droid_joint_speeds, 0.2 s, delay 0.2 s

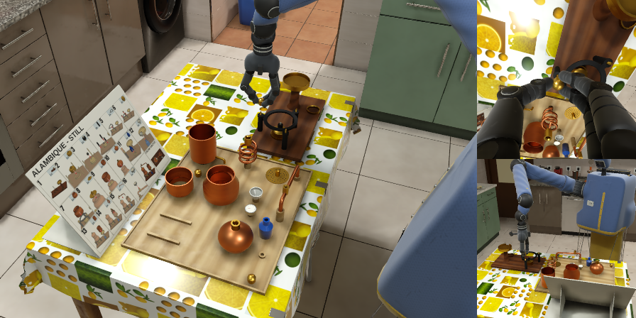R joints 118 27 -126 95 -65 22 -60, 826 -173 149, 0 0 -100, -82 -58 0, 9, tips 0 -17 176, 15 13 178, -15 15 178. Torso joints 580. Base. Camera -27 792 1046, 52 -53 -67, -71 -71 0

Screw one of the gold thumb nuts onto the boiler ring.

[-0.02, 0.00, 0.00, 0.00, 0.01, -0.02, 0.01, 1.00, 0.000, 0.000, 0.000, 0.000, 0.000, 0.000, 0.000, 0.000, 0.000, 0.000, 0.000, 0.000, 0.00]
